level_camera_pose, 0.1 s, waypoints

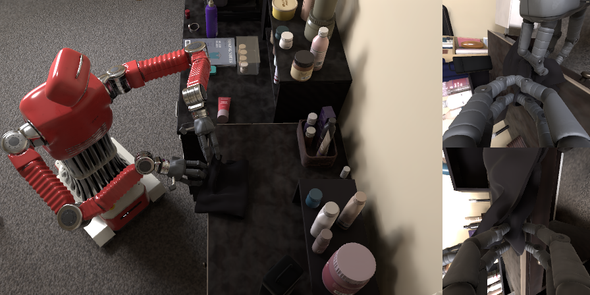R -71 1285 736, 91 41 0, -41 91 0, 21, tips 18 -18 146, 18 19 147, -18 19 147, -18 -19 146. L -38 1192 764, 27 57 -77, -18 82 54, 0, tips 19 3 147, 18 -6 148, -18 -9 148, -18 6 148. Camera 1300, 0 83 56, 100 0 0
R482821434591541500459591500021t500500500i500500500m500500500r500500500 L490798441527557423482582554000t500500500i500500500m500500500r500500500

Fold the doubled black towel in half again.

R482822434591541499459591500013t500505500i500495500m500495500r500505500 L490798441528558424481581555000t500475484i500538473m500540473r500462473
